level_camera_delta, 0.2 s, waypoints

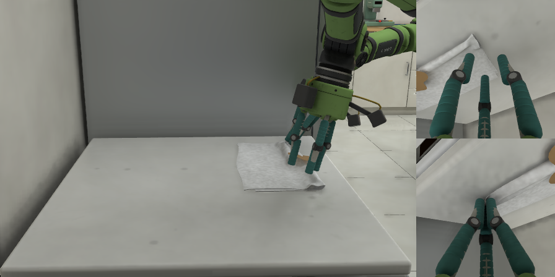R 193 328 1071, -50 86 -1, 1 0 -100, 4. L 175 296 820, -25 96 -11, 5 -10 -99, 39. Camera 1199, 0 29 96, 100 0 0

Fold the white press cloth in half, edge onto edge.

R499500499500500500496 L457504485496499479500
